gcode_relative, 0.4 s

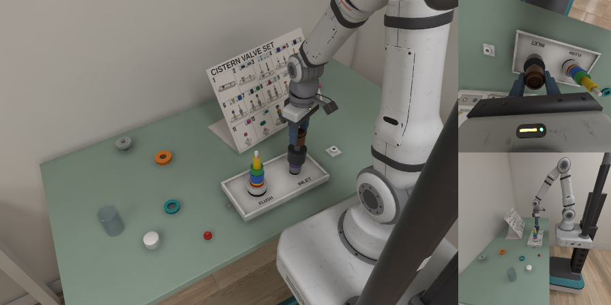R 388 -8 967, 0 0 -100, -37 93 0, 38. Base. Camera -195 442 1627, 66 -27 -70, -43 -90 -7

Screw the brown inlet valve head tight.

G91 G1 X0.0 Y0.0 Z0.0 A0.0 B0.0 C-5.0 S28.5
